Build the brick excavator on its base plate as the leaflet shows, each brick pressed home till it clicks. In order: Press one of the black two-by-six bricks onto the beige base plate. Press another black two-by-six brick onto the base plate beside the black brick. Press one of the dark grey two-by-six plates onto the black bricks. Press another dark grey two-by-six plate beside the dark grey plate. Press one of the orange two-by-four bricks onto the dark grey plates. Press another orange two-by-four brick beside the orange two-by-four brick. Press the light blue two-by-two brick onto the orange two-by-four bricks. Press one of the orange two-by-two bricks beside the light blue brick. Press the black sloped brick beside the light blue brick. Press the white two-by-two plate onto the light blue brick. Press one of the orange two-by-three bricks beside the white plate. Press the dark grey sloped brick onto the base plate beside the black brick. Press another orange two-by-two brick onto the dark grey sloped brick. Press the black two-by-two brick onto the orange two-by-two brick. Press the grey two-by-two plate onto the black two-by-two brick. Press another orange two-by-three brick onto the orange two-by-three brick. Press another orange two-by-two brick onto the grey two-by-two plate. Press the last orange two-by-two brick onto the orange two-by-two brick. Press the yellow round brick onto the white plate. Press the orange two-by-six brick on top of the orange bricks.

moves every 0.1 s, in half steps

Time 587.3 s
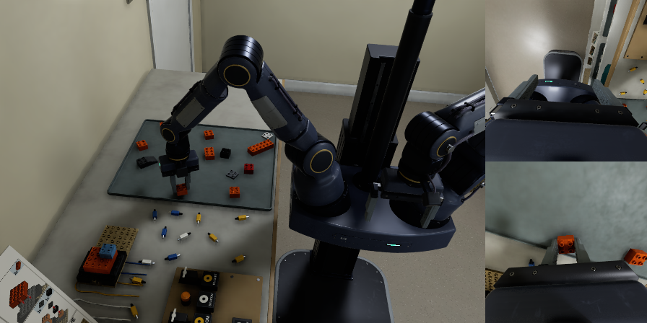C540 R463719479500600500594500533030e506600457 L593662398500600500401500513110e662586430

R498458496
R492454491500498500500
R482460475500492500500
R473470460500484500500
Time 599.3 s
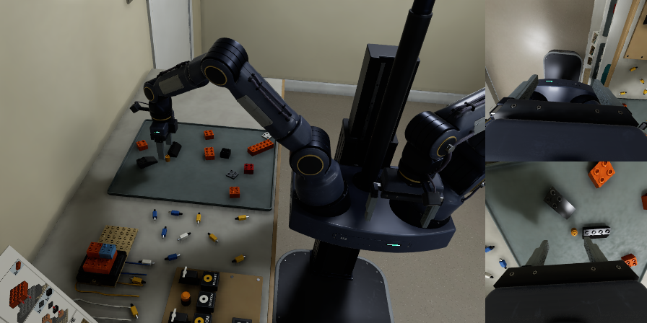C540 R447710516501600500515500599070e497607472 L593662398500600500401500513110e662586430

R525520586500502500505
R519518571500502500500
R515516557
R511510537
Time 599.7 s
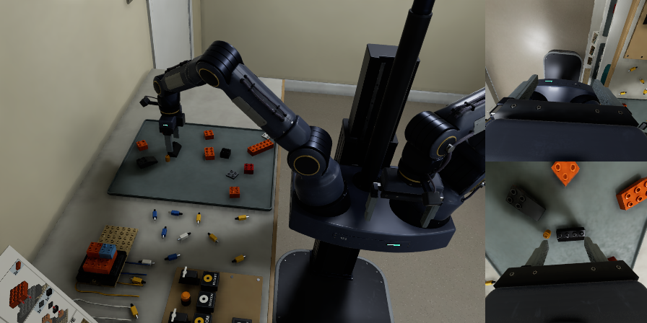C540 R451714528501600500516500599071e494612479 L593662398500600500401500513110e662586430

R508506522500502500504
R504502511500502500497
hold
hold
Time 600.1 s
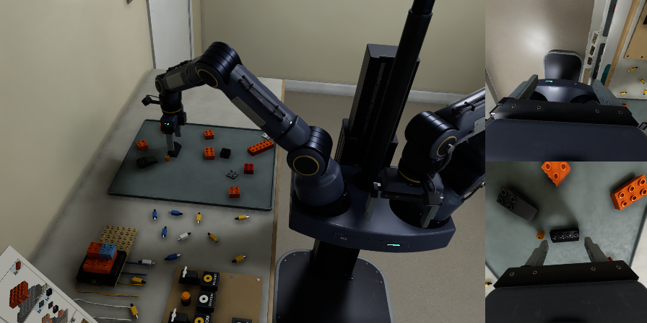C540 R451715532501600500517500599072e493614481 L593662398500600500401500513110e662586430

hold
hold
hold
R503498500
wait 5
R500502500
R499506502502498501500
R499508502
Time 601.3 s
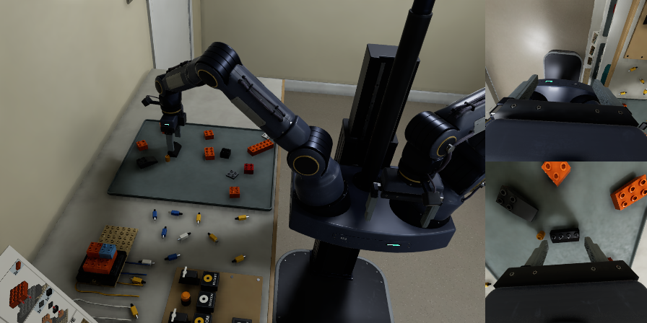C540 R451715532501600500517500599072e493614481 L593662398500600500401500513110e662586430

R500508500
R499508502
R500506503
R502504501
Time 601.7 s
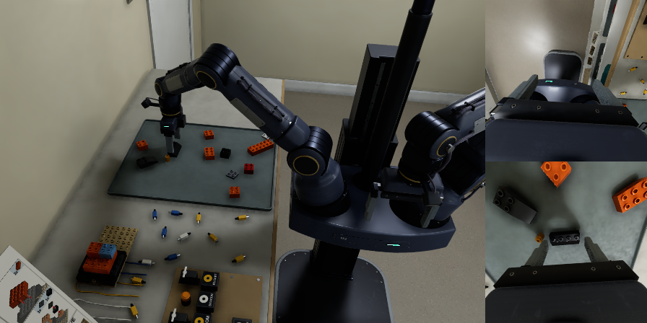C540 R451717532501600501516499599072e492615481 L593662398500600500401500513110e662586430

hold
hold
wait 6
R502500501
R502502501
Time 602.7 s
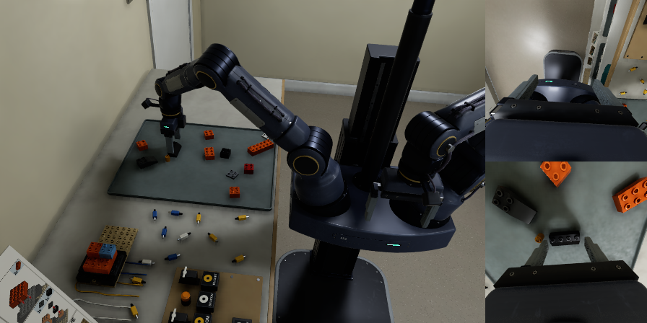C540 R451718532501600501516499599072e492615481 L593662398500600500401500513110e662586430

R504504501
R503506500
R502508501
R500510500
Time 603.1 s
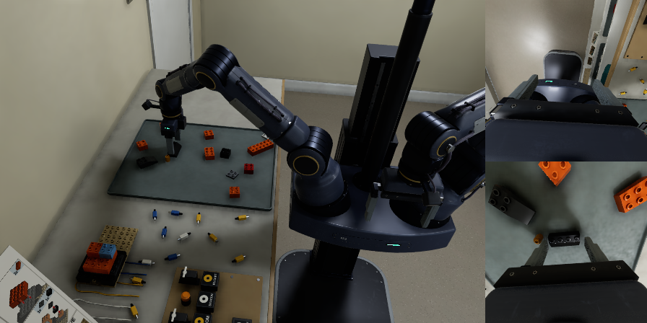C540 R451719532501600501516499599072e491616481 L593662398500600500401500513110e662586430

R502510501
R503510500
R503508500
R500508500
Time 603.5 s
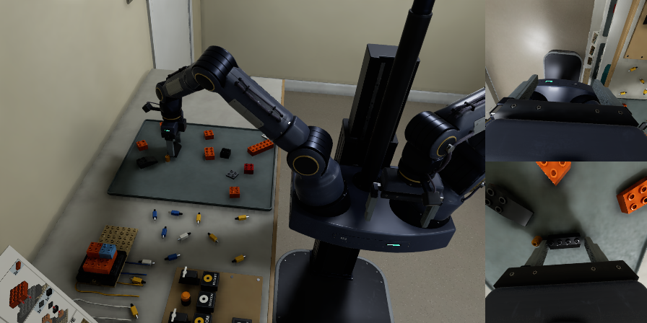C540 R451722532501600501516499599072e490617482 L593662398500600500401500513110e662586430

R500508500
R500506500
hold
R502500501
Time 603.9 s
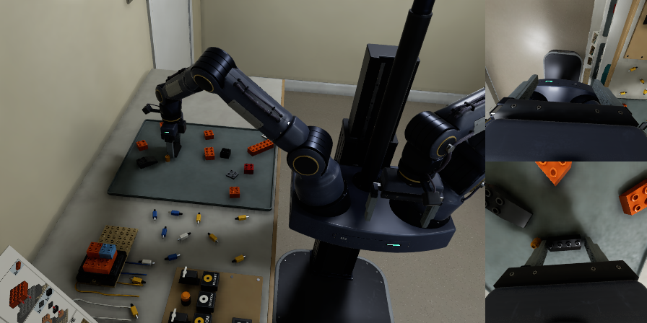C540 R451723532501600501516499599072e490618482 L593662398500600500401500513110e662586430

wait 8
R501498498500500500460
R501498498500500500460
R503498500500500500460
R502498501499500502460
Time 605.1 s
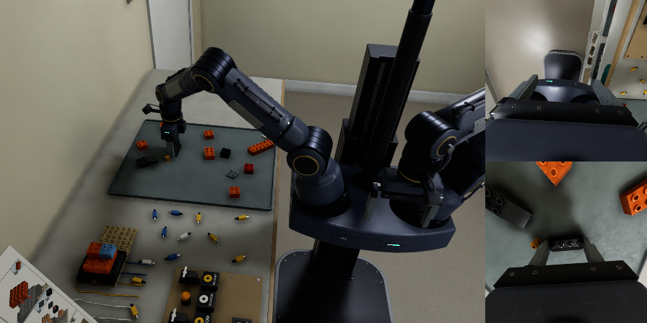C540 R451723532501600501516499599063e490618482 L593662398500600500401500513110e662586430

R502498501499500502490
R502498501500500500490
R503500500500500500490
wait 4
R502494501
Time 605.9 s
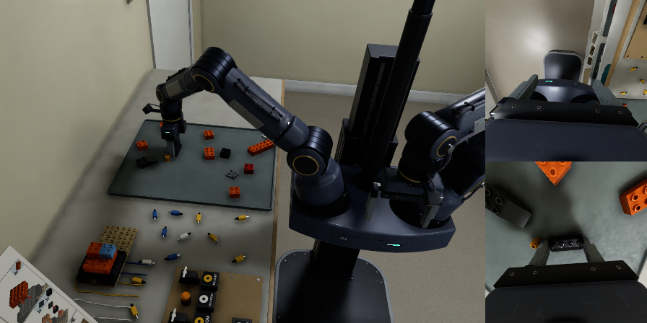C540 R451723532500600500516500599063e490618482 L593662398500600500401500513110e662586430

R502488501
R502476501
R501464498
R500456490
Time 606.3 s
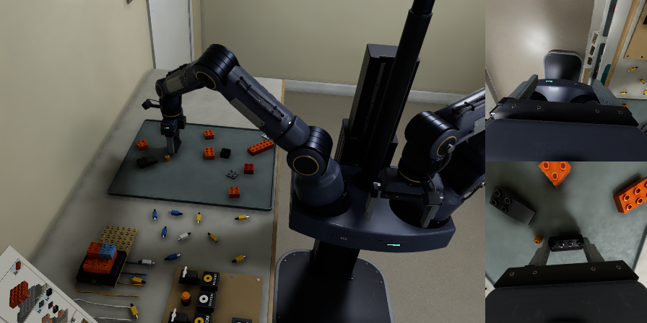C540 R451718532500600500516500599063e491616482 L593662398500600500401500513110e662586430

R498454477
R492464457
R487478440500504500500
R485488433500510500500
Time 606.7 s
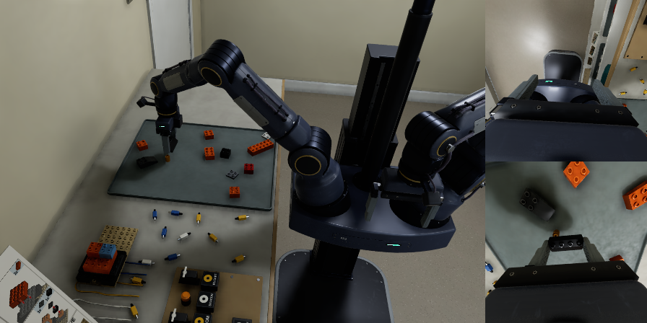C540 R449712522500600500518500598063e495610476 L593662398500600500401500513110e662586430

R485488430500516500500
R486488432500524500500
R488488430500530500500
R486488432500532500500
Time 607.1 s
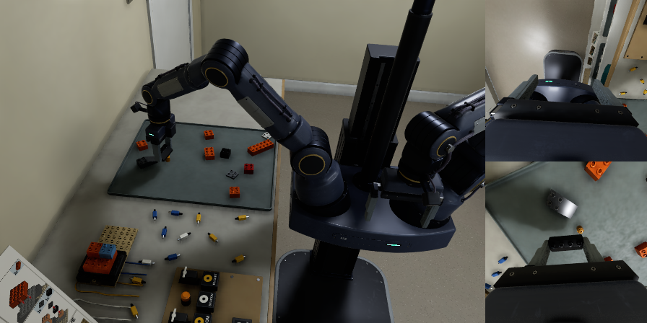C540 R446710509500600501533499594063e497607469 L593662398500600500401500513110e662586430

R483488429498532499500
R482490428498534499500
R484492432500534500500
R485490430499534502500
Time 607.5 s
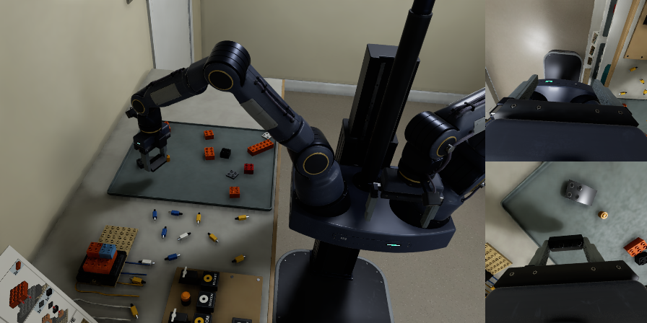C540 R441708492501600500558499582063e499605463 L593662398500600500401500513110e662586430

R485488430499534502500
R485488430500534500500
R485488433500534500500
R486488432500534500500
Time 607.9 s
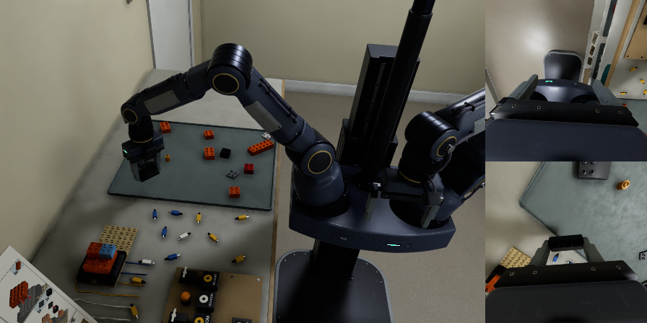C540 R438705478501600500576499565063e500604457 L593662398500600500401500513110e662586430

R488490430500534500500
R487490427500534500500
R485490430500532500500
R485490430499534502500
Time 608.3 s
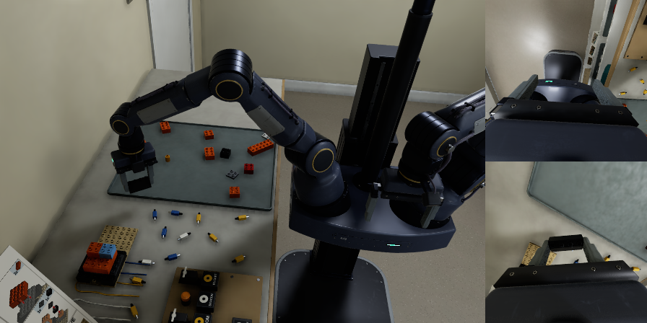C540 R435704464501600500588499547063e501605451 L593662398500600500401500513110e662586430

R484490435499534502500
R485490436500534500500
R485490433500534500500
R486492432500532500500
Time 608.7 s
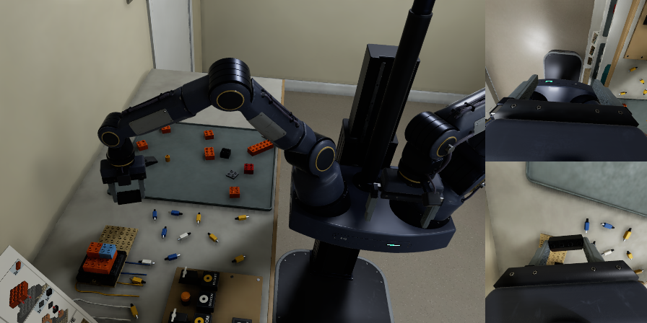C540 R431702448501600500598499520063e501607444 L593662398500600500401500513110e662586430

R486490432499532502500
R485490430499532502500
R484490432500532500500
R483494429500528500500
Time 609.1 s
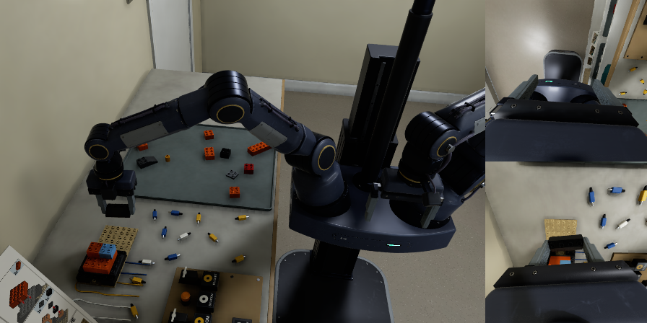C540 R427700433501600500600499497063e500611437 L593662398500600500401500513110e662586430

R485496430500520500500
R485498430499510502500
R484500432499504502500
R484502435
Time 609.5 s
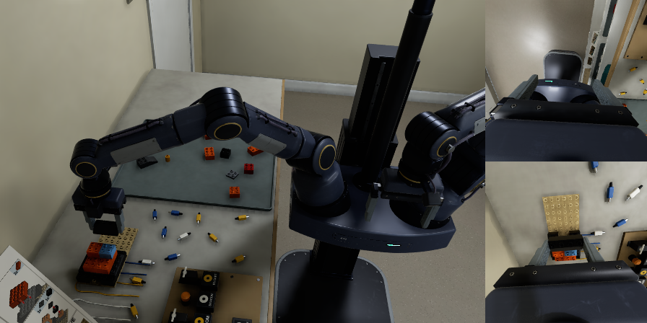C540 R424700418500600500599500490063e498617430 L593662398500600500401500513110e662586430

R485500436
R487500437
R489502444
R493508458
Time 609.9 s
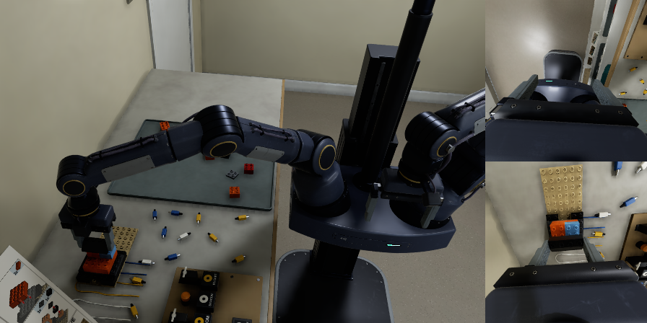C540 R421701406500600500600500490063e495624425 L593662398500600500401500513110e662586430

R497514472
R499512486
R500508497
R503504503500502500500
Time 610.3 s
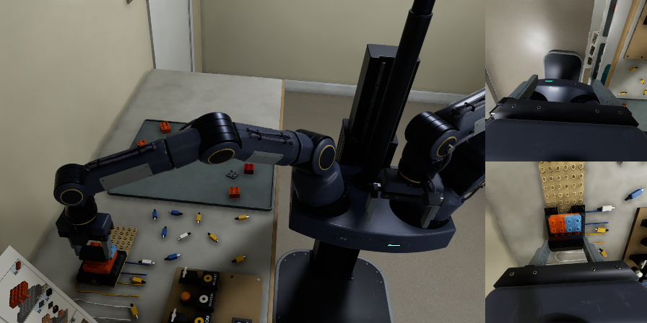C540 R420704402500600500599500490063e494628423 L593662398500600500401500513110e662586430

hold
hold
R502498501
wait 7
R503500503
